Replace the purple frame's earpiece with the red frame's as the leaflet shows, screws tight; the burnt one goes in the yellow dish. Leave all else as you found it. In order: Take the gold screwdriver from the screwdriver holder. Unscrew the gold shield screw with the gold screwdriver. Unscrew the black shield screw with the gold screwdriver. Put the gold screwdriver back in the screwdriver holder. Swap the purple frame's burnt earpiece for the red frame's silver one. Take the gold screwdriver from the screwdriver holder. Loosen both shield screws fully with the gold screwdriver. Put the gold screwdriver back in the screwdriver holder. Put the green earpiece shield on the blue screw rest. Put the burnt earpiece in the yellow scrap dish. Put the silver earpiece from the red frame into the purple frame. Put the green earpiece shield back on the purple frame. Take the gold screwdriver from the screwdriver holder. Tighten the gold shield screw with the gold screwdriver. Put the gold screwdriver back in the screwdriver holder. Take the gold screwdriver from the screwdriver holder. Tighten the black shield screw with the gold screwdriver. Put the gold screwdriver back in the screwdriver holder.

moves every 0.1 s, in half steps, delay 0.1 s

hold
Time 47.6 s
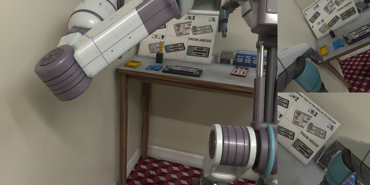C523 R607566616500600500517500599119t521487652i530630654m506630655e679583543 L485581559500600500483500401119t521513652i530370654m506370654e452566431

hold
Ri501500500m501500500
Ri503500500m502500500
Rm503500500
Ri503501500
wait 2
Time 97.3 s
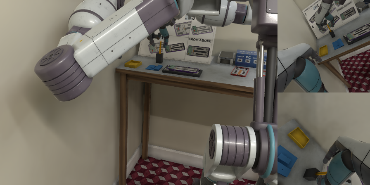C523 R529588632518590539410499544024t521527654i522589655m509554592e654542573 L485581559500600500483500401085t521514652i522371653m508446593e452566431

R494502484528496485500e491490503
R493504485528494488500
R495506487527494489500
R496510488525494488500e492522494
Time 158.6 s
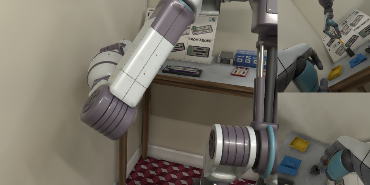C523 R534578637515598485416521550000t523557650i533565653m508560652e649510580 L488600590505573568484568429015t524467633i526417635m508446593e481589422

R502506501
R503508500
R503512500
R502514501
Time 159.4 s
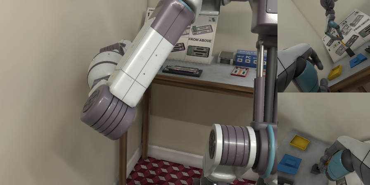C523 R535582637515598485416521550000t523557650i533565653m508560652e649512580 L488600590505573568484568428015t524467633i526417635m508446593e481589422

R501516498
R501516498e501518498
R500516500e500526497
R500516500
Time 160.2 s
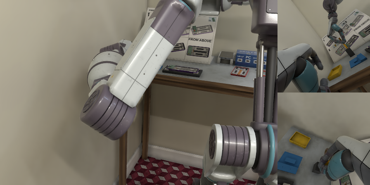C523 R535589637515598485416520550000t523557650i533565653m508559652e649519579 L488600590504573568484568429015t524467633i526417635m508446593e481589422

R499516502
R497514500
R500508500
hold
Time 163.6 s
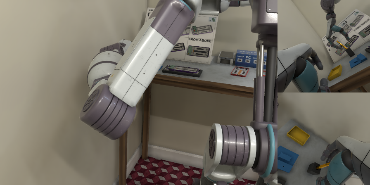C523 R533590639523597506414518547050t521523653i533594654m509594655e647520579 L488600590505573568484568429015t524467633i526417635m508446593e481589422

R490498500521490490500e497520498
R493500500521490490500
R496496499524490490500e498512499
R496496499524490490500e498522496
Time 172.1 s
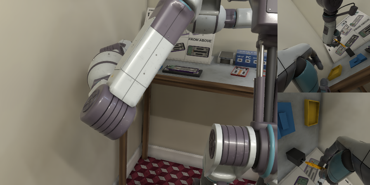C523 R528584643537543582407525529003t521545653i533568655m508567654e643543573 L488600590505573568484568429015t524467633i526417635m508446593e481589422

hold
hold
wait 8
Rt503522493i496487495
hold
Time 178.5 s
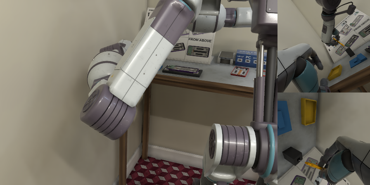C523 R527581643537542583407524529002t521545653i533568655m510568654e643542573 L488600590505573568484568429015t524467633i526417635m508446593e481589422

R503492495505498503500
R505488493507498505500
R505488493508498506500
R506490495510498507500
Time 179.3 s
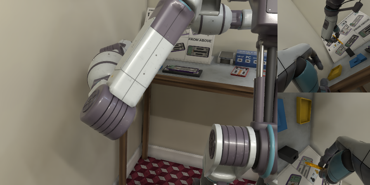C523 R529577641530537588405512527002t521545653i533568655m510568654e650544573 L488600590505573568484568428015t524467633i526417635m508446593e481589422

R512502472510498510500
R513502468510498510500
R512504465511498508500t505522492i498487495m498490495
R511506466510498507500
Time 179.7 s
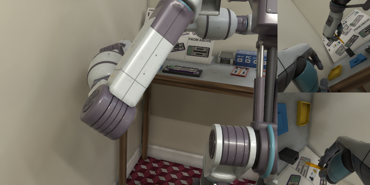C523 R531577636526532591404504526002t521545653i533568655m510568654e655549570 L488600590505573568484568429015t524467633i526417635m508446593e481589422

R509506472507498505500
R508504479505498503500
R505506479e508506496
R504510481503500502500
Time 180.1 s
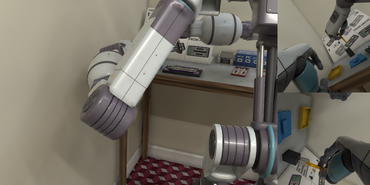C523 R533578629523529593403498525002t521545653i534568655m508568654e659554568 L488600590505573568484568429015t524467633i526417635m508446593e481589422

R503512482
R503514485502500501500
R504514488
R504518488
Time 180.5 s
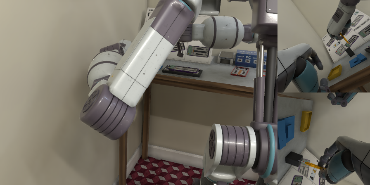C523 R534580625522527594403496524002t521545653i534568655m508568654e661557566 L488600590505573568484568429015t524467633i526417635m508446593e481589422

R502518490502500501500
R502516490
R501516491
R501516491e501504498
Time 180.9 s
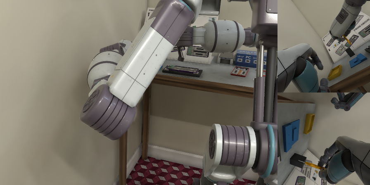C523 R534584623522527594403496524002t521545653i534568655m508568654e661559565 L488600590505573568484568428015t524467633i526417635m508446593e481589422

hold
hold
R500500500
hold
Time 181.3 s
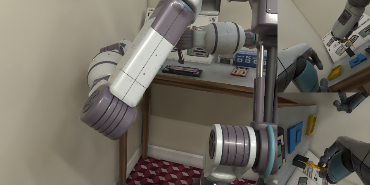C523 R535586622522527594403496524002t521545653i534568655m508568654e661560565 L488600590505573568484568429015t524467633i526417635m508446593e481589422

R501500498
R504498491494502501500
R507496480489504502500
R507496469492506501500
R507498461497508500500
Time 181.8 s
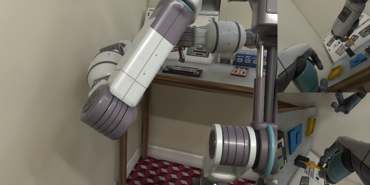C523 R536585619524531592404496526002t521545653i534568655m508568654e662560564 L488600590505573568484568429015t524467633i526417635m508446593e481589422

R505498455500508500500e489516492
R506500453500508500500
R507502451500508500500
R507504451500510500500e485520490
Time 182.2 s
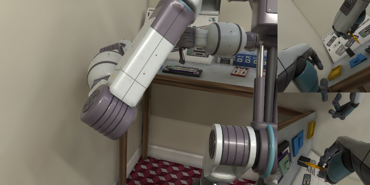C523 R537585609529532590405496531002t522545653i534568655m508568654e660564562 L488600590505573568484568428015t524467633i526417635m508446593e481589422

R508504454500510500500
R510504458500508500500
R509506462501508498500
R507506469501508498500
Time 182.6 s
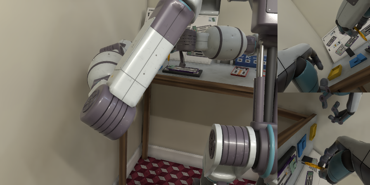C523 R540586600534532588407496537002t522545653i534568655m508567654e658568560 L488600590505573568484568428015t524467633i526417635m508446593e481589422

R504504481
hold
R500500500
Re497494505
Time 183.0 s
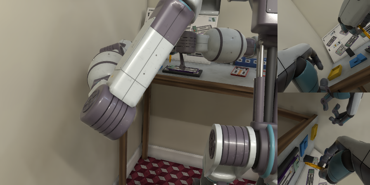C523 R541587596536532588408496539002t522545653i534568655m508567654e657571558 L488600590505573568484568429015t524467633i526417635m508446593e481589422

hold
Rt504522492m500491496
hold
R501500498504500501500
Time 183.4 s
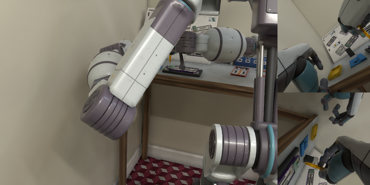C523 R541587596536532588408496539002t522545653i534568655m509568654e657570559 L488600590505573568484568428015t524467633i526417635m508446593e481589422

R501502496507498500500
R502502497506498499500
R502502501
hold
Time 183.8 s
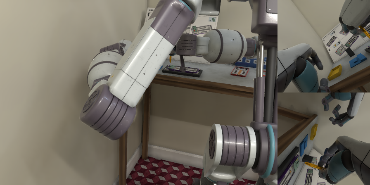C523 R541587596536528589408495538002t522545653i535568655m509568655e657570559 L488600590505573568484568429015t524467633i526417635m508446593e481589422

hold
hold
R498500499
R496500499
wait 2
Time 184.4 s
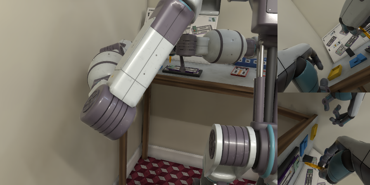C523 R540587596536528589408495538002t522545653i535568655m509568655e657570559 L488600590504573568484568428015t524467633i526417635m508446593e481589422

hold
R500502500
R500504500
R500504500i496486494
R500504500
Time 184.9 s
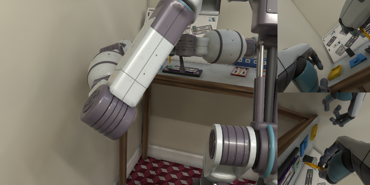C523 R540588596536528589408495538002t522545653i535568655m509568655e657570559 L488600590505573568484568428015t524467633i526417635m508446593e481589422

R500504500
hold
hold
R503504500502492501500
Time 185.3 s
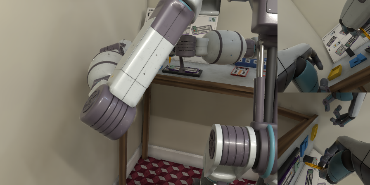C523 R540588596536528589408495538002t521545653i533568655m509568655e657570558 L488600590505573568484568429015t524467633i526417635m508446593e481589422

R506502499500484503500
R508502499499480502500
R507502500500478500500e548474509
R504502501500476500500
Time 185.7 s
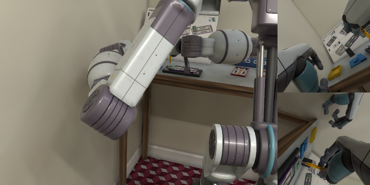C523 R541588595525528593404493528002t521545653i533568655m509568655e663569559 L488600590505573568484568429015t524467633i526417635m508446593e481589422

R506502502500476500500
R506502499500476500500
R506502499500474500500e550464508
R507502500497474500500
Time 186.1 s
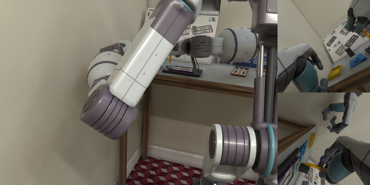C523 R541588595509528596401493511002t521545653i533568655m509568655e673563560 L488600590505573568484568429015t524467633i526417635m508446593e481589422

R508502503497472500500
R506504502500472500500
R506504502500472500500
R506504502500472500500e545460502
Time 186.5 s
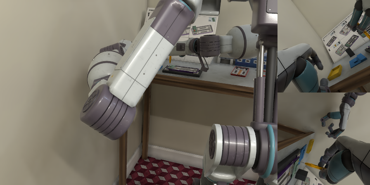C523 R541588595490528596401493491002t520545653i533568655m509568655e683556561 L488600590505573568484568429015t524467633i526417635m508446593e481589422

R507504505498474499500
R507504505498474499500
R505504503498474499500
R505504503500474500500
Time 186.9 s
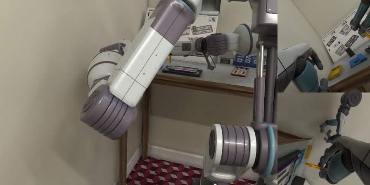C523 R541588595472528592404494472002t520545653i533568655m509568655e692548561 L488600590505573568484568429015t524467633i526417635m508446593e481589422

R507504505499474502500
R507504505497476500500t506522492i498487495m499490495
R505504503498478499500
R502504504500480500500
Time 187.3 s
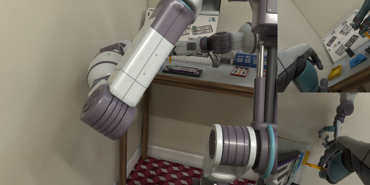C523 R542588595456528585410493456002t521545653i534568655m509568655e699544560 L488600590505573568484568429015t524467633i526417635m508446593e481589422

R502504504500482500500
R503504502500488500500
hold
R500504503
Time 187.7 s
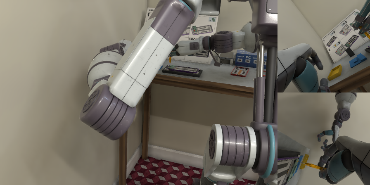C523 R542588595447528580416493447002t521545653i535567655m509568655e702544558 L488600590505573568484568429015t524467633i526417635m508446593e481589422

hold
hold
R500504503500494500500
R502504504500486500500
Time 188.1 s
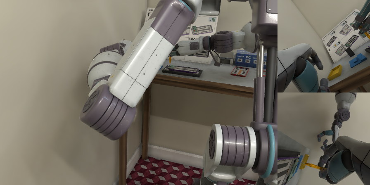C523 R542588595447528580416493446002t521545653i535567655m509568655e702544558 L488600590505573568484568429015t524467633i526417635m508446593e481589422

R505504503498480499500
R504504505498478499500
R504504508500478500500t507522492
R504504505500476500500
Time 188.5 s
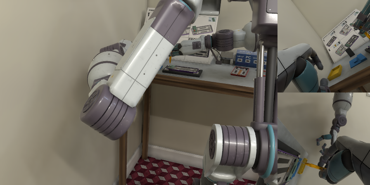C523 R542588596436528571425493435002t521545653i535567655m509568655e704544557 L488600590505573568484568429015t524467633i526417635m508446593e481589422

R505504506500476500500
R504504505500476500500
R503504507500474500500
R501504508500474500500e490518498
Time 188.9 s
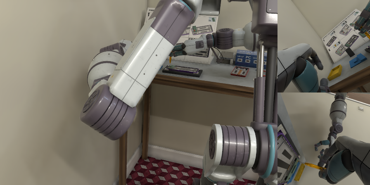C523 R542588596424528559437493422002t521545653i535568655m509568655e705547555 L488600590504573568484568429015t524467633i526417635m508446593e481589422

R501504508500474500500
R503504507500472500500
R503504507500472500500
R501506508500474500500
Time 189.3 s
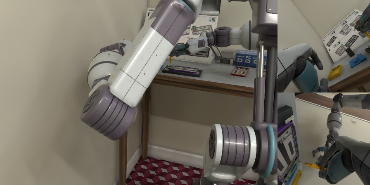C523 R543588596413528540456493410002t522545653i535568655m509567655e701550556 L488600590504573568484568429015t524467633i526417635m508446593e481589422

R500506507498474499500
R500504507498474499500
R498504506501476498500
R498506506501478498500
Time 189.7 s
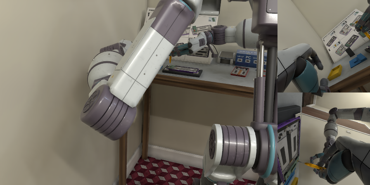C523 R543588596407528525472493404002t521545653i535568655m509568655e697549558 L488600590504573568484568428015t524467633i526417635m508446593e481589422

R498506506500478500500
R500504507500478500500
R500506507500480500500
R498506506500482500500
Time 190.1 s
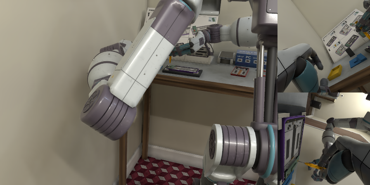C523 R543588597404528510488493401002t521545653i535568655m509567655e690548562 L488600590504573568484568428015t524467633i526417635m508446593e481589422

hold
R498504503501496498500
hold
hold
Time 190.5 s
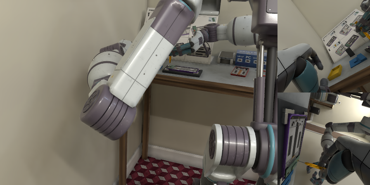C523 R543588597404528503494494400002t522545653i535568655m509567655e686548564 L488600590504573568484568429015t524467633i526417635m508446593e481589422

R500506500
hold
R499502502
R499498502
R500496500500504500500
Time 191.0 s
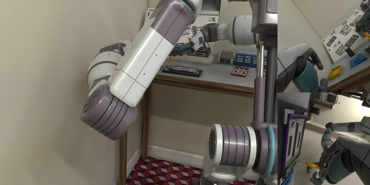C523 R543588597404528504494494400002t522545653i535568655m509567655e686547564 L488600590504573568484568429015t524467633i526417635m508446593e481589422

R498494499500508500500
R501494496500516500500t506519493i495483493
R501496496500522500500t500515494i497490496m499495497
R500500493499524502500
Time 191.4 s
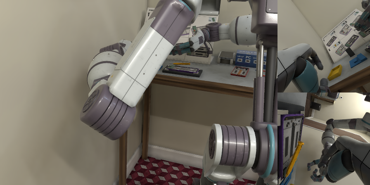C523 R542587597405529512486494401000t523553651i534564654m508561652e689547563 L488600590505573568484568429015t524467633i526417635m508446593e481589422

R499500494499526502500m500495498
R499500494500528500500m500495498
R499500494500530500500
R497500493500532500500
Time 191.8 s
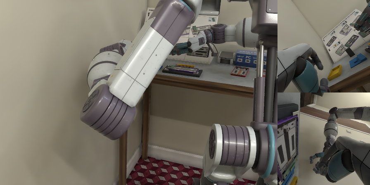C523 R542587597409529530467493406000t523554651i534564654m508561652e697549558 L488600590505573568484568429015t524467633i526417635m508446593e481589422

R499500494500532500500
R499498494502532501500
R497500493502532501500
R497500493500534500500
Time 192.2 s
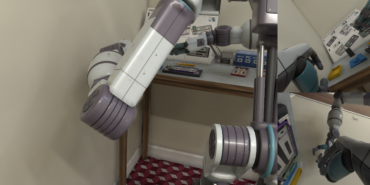C523 R542587596419528551445493417000t523554651i534564654m508561652e703549555 L488600590505573568484568429015t524467633i526417635m508446593e481589422

R496498495500534500500
R495498494500534500500
R495500494500534500500
R496500495500534500500
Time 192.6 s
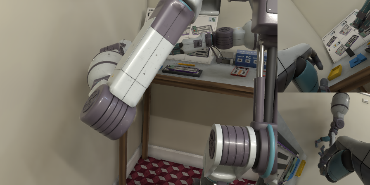C523 R542587596434529570426493433000t523554651i534564654m508561652e705544556 L488600590504573568484568429015t524467633i526417635m508446593e481589422

R495502497500536500500
R493502495500536500500
R493500495500536500500
R493500495500536500500
